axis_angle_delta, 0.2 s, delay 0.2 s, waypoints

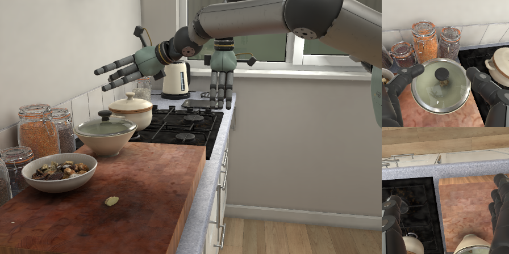R 574 -73 1136, 0 0 -100, 0 100 0, 126, tips 0 -75 145, 23 74 147, 0 74 147, -23 74 147. L 856 32 1213, 87 -22 -43, -25 -97 0, 60, tips 0 39 144, 23 -101 131, 0 -38 147, -23 -102 129. Camera 493 1002 1371, 16 -94 -29, -99 -16 0

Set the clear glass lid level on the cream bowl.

done
